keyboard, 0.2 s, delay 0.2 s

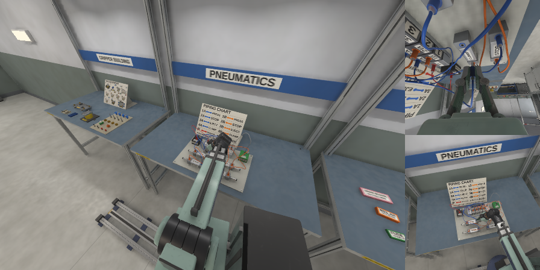R 26 723 674, -44 82 37, -65 0 -76, 10. Base. Camera 852, 0 65 76, 100 0 0

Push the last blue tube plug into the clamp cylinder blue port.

> d2 f8 s4 e3 x10
